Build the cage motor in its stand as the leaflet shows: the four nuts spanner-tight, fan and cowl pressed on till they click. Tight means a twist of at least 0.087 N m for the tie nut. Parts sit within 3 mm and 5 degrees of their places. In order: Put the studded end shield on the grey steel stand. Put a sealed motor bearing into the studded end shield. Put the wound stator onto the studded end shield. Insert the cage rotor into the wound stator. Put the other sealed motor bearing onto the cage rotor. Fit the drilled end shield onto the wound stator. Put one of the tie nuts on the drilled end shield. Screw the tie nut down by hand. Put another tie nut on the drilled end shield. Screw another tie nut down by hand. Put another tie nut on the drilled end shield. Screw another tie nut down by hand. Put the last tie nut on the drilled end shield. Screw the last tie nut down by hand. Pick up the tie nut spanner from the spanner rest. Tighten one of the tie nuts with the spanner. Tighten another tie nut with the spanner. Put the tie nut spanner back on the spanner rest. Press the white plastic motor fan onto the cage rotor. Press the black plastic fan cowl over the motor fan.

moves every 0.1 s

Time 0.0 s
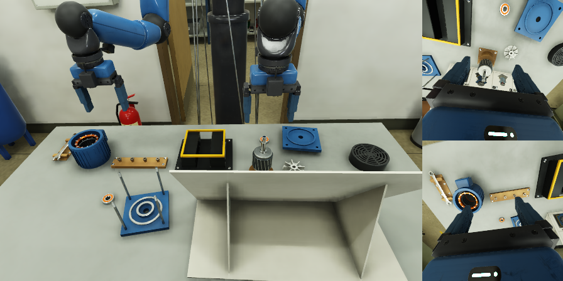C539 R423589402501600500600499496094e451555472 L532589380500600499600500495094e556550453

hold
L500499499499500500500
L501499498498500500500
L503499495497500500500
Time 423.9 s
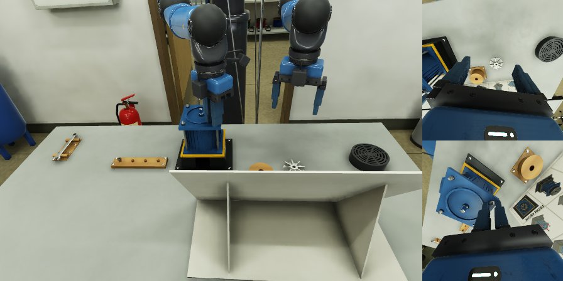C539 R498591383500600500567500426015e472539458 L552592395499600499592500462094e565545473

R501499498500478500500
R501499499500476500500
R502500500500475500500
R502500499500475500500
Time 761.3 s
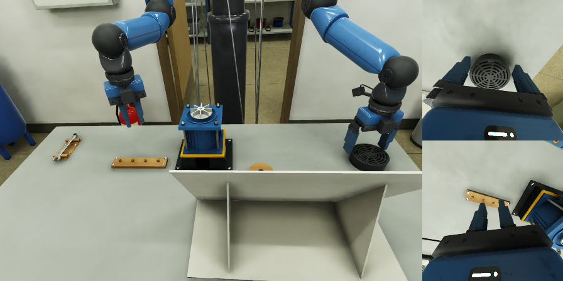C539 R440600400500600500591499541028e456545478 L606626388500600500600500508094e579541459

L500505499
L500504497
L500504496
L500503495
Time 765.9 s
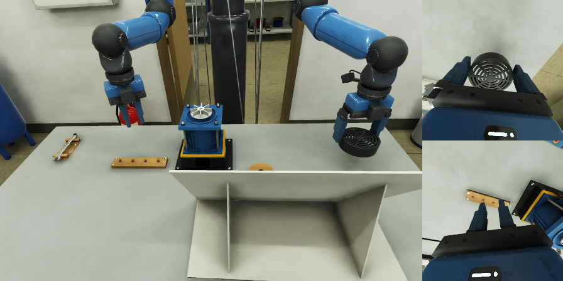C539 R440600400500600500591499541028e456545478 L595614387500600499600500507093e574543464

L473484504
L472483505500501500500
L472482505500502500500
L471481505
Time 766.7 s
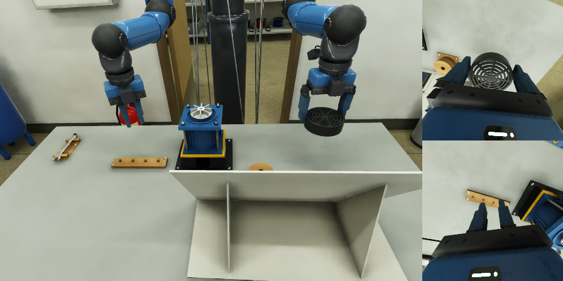C539 R440600400500600500591499541028e456545478 L568597391500600499600500502093e568545471

L473483504500501500500
L474481504500502501500
L474481504
L472481503501501500500
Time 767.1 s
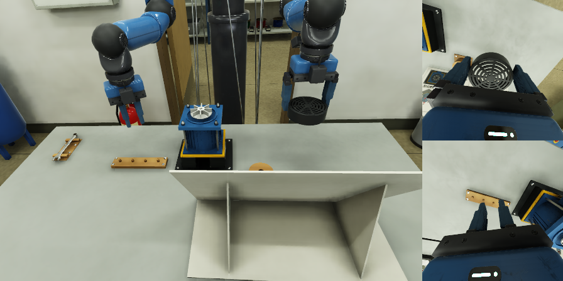C539 R440600400500600500591499541028e456545478 L558590392500600499600500500093e565545471

L471481503501502500500
L471482503
L470483503500501500500
L470485504500501500500
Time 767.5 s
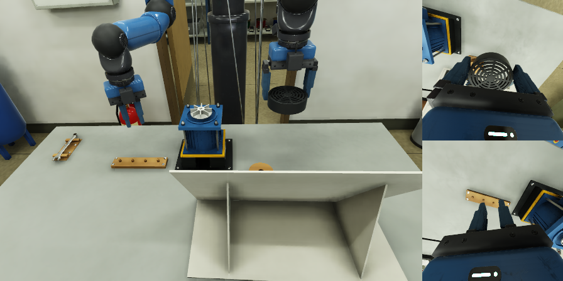C539 R440600400500600500591499541028e456545478 L543581394500600499600500498093e562544469

L470489504500501501500
L469493503500501501500
L469496503500501500500
L470498505500501500500
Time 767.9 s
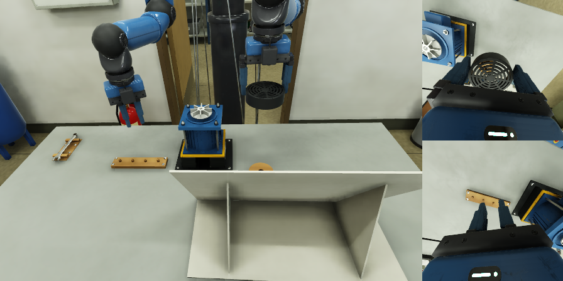C539 R440600400500600500591499541028e456545478 L529578395500600499600500496093e558543466

L470499506
L469500505500501501500
L468499503
L466499503500501500500
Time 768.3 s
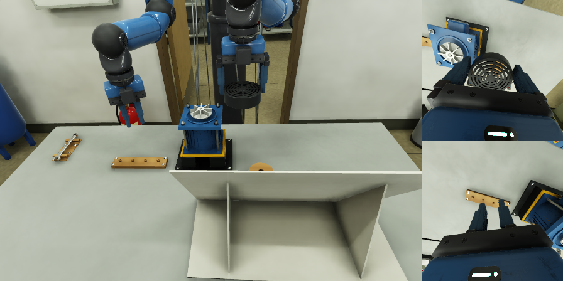C539 R440600400500600500591499541028e456545478 L517578397500600499600500495093e554542465

L465500504
L466500506500501501500
L466500506500501501500
L468501506
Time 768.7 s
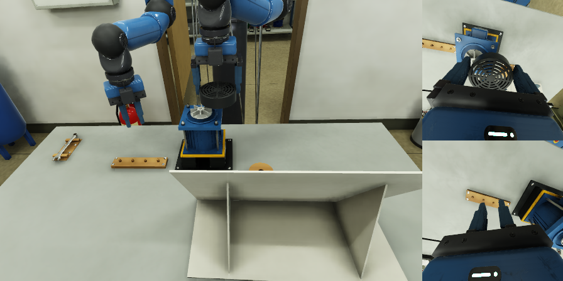C539 R440600400500600500591499541028e456545478 L499579399500600499600500494093e547540462

L471503504500501500500
L477509503
L483514502
L491516501
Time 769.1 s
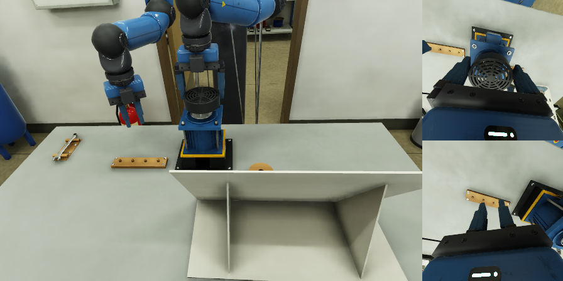C539 R440600400501600500591499541028e456545478 L491583401501600499600499493093e542538460

L496516501
L499512501
L500507500
L500503499
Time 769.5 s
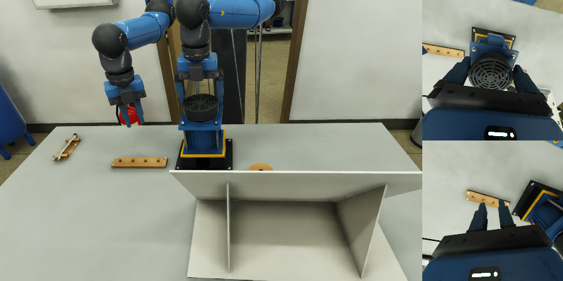C539 R440600400500600500591499541028e456545478 L490588401500600499600500493093e542538460

L500501500
hold
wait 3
L499500500
L499501499
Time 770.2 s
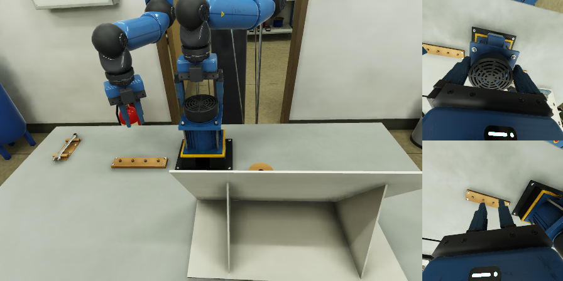C539 R440600400501600500591499541028e456545478 L489589401500600499600500493093e542538460

L499502499
L500502499500500501500
L500501500
L500501500
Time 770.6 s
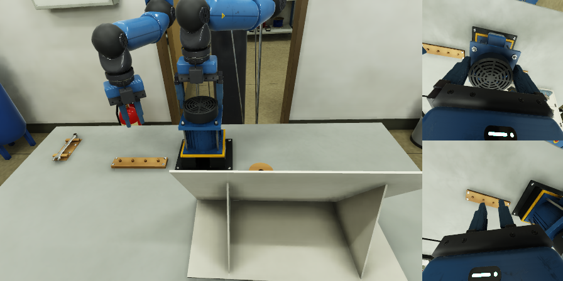C539 R440600400501600500591499541028e456545478 L489590400499600499600501493093e542538460

hold
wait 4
L501500501
L501501501
L500501500
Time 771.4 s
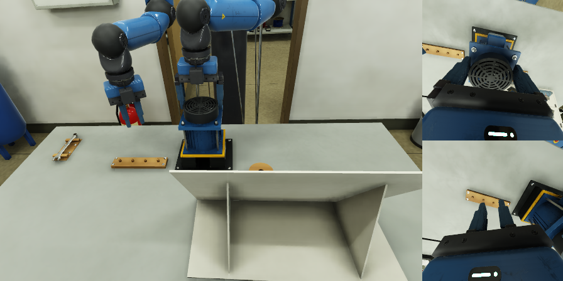C539 R440600400501600500591499541028e456545478 L489590400499600499600501493093e542538460

L500501500
L500501500
hold
L500502500
hold
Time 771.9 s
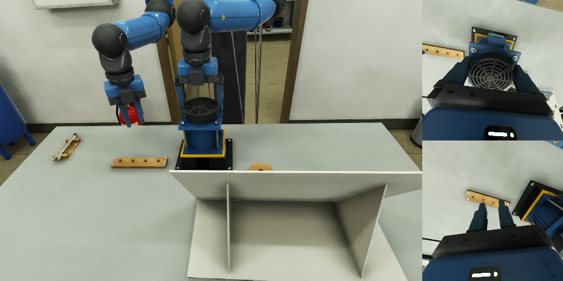C539 R440600400501600500591499541028e456545478 L489591400499600499600501493093e542538460

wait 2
L500501500
hold
L499501500
hold
L499502500
hold
L499503500
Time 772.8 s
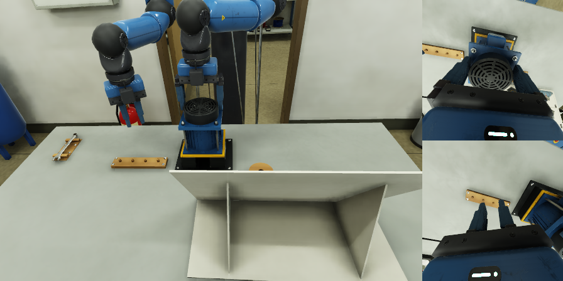C539 R440600400500600500591499541028e456545478 L489591400500600499600500493093e542538460

L499503499
L499504499
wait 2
L499505499
hold
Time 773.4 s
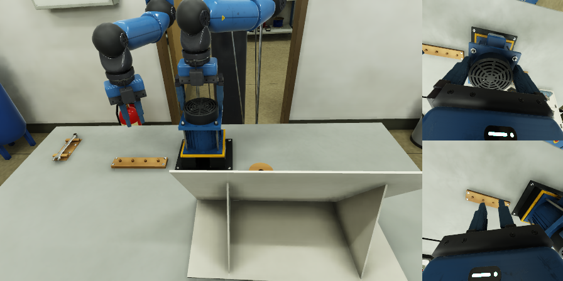C539 R440600400500600500591500541028e456545478 L489591400500600499600500493093e542538460

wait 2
L499506500
L500506500
L500507500
hold
L500508500
hold
L501508501
hold
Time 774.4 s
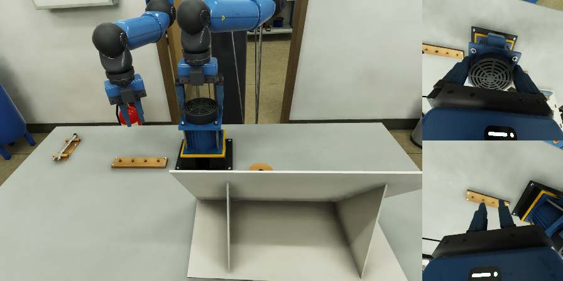C539 R440600400500600500591500541028e456545478 L489591400499600498600500493093e542538461

hold
L500508501
hold
L500507501
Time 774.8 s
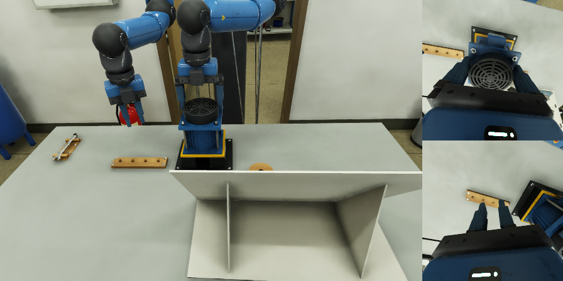C539 R440600400500600500591500541028e456545478 L489591400499600498600500493093e542538461

L500506501
L500505501
L500503501
L500502500
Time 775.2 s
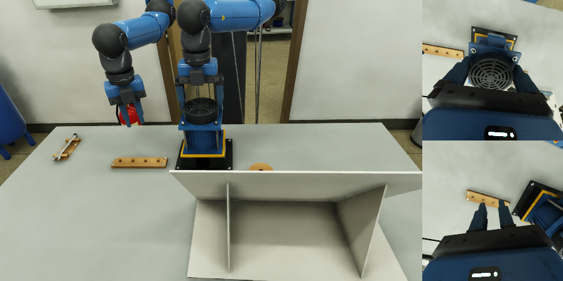C539 R440600400500600500591499541028e456545478 L489591400499600498600500493093e542539461

L500501500
L500500500
L500499500
L500498500
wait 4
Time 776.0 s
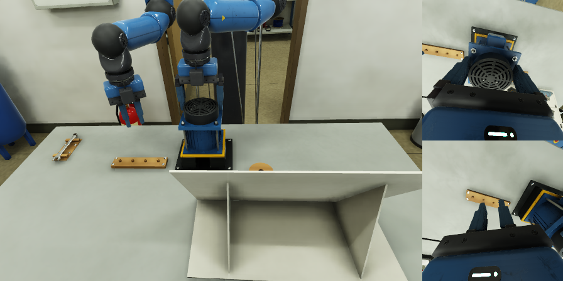C539 R440600400501600500591499541028e456545478 L489591400499600499600500493093e542538461

L500497500
hold
hold
hold
L499498500
L500499500500500500497
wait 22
L500499500500500500492
hold
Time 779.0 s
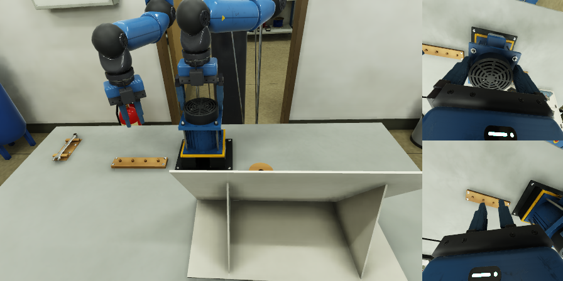C539 R440600400501600500591499541028e456545478 L489591400499600499600500493093e542538461

hold
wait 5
L500499500500500500514
hold
hold
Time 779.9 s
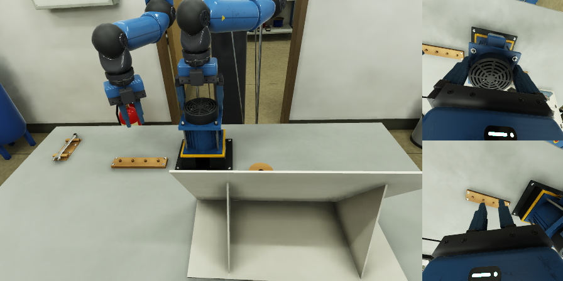C539 R440600400501600500591499541028e456545478 L489591400499600499600500493093e542538461

hold
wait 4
L500500501
R500500501500500500503 L500499502
L500498503
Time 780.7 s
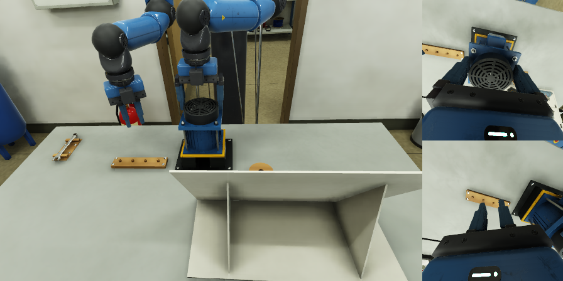C539 R440600400501600500591499541028e456545478 L489591401500600499600500493094e542538461

R500499501500500500504 L500497503
R499499501 L500495503
R499500502500500500507 L500493503
R499500503 L501492503
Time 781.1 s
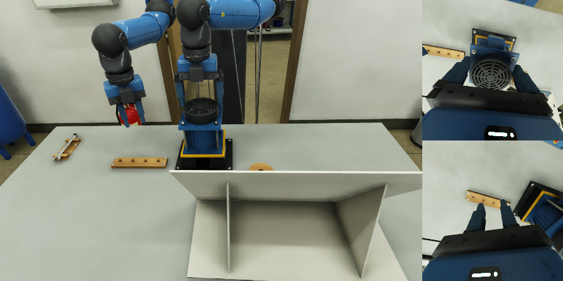C539 R440600400501600500591499541035e456545478 L489589402499600499600501493094e542539461

R498499504500500500504 L501492503
R498498504 L500492502
R498498504500500500504 L500492502
R497498504 L501493501
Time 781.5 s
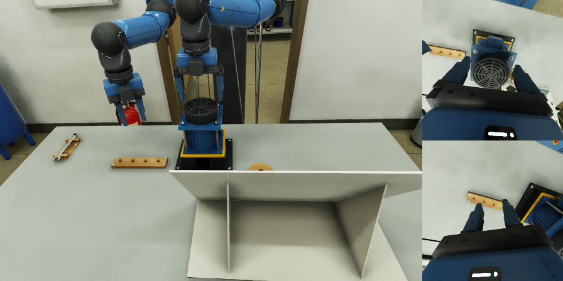C539 R439600402501600500591499541043e456546480 L489585403499600499600501493094e543539462

R497498504500500500506 L502494501
R498498504 L503492502
R498498504500500500506 L506489502
R497497504 L513489502
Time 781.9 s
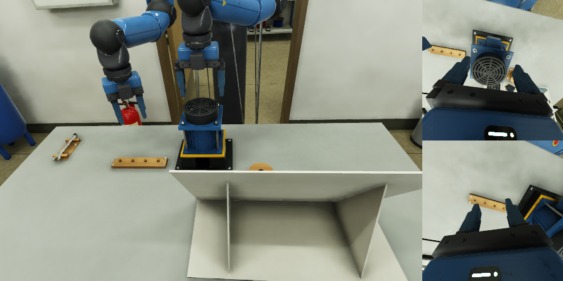C539 R438599404501600500591499541055e456546481 L491582404499600499600500493094e543539462

R496497505500500500506 L520491501500501500500
R495497506 L526495500
R495497507500500500507 L530499499
R495497506 L531502498500501499500
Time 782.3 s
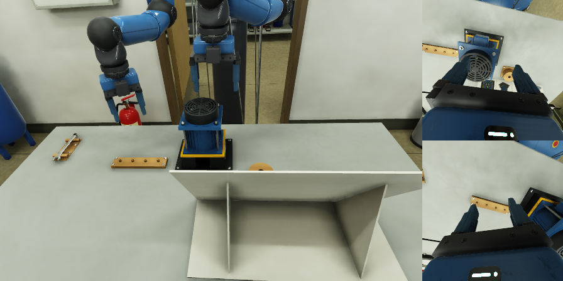C539 R436598406501600500591499541067e456546483 L500579404499600499600501492094e549542465

R496497506500500500506 L531503497
R495496506 L532503498500501500500
R495497506500500500505 L532503498500501500500
R496497505 L532504499
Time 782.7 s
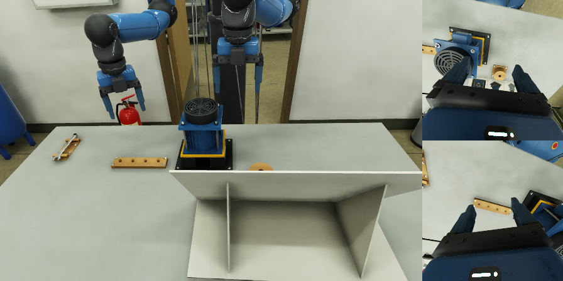C539 R434597408501600500591499541079e457546485 L514580403499600499600501491094e555544469

R496497505500500500505 L532505499500501499500
R496498505 L532507500
R497498505500500501504 L530508500500501500500
R497498504 L528510500
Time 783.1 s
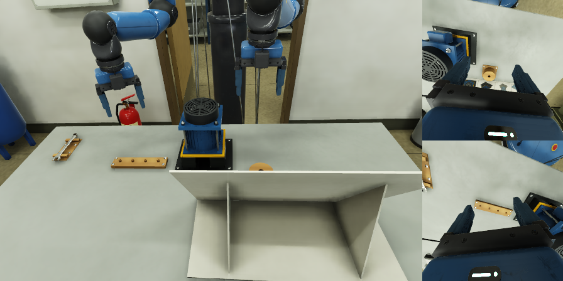C539 R432596411501600500591500541088e457546486 L530584402499600499599501489094e561545474

R497499503500500500503 L528511501
R498499502 L529511502500501499500
R499498502 L529510502
R499498502 L527509501499501500500
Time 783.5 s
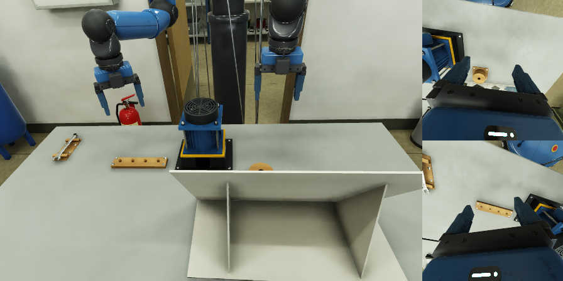C539 R431595412501600500591500541091e457546487 L543588403500600500599500488094e564546478

R498499502501500500503 L526509500
R498499501 L522508500500501499500
R499499500500500500500 L517507501
R499499500 L512504500
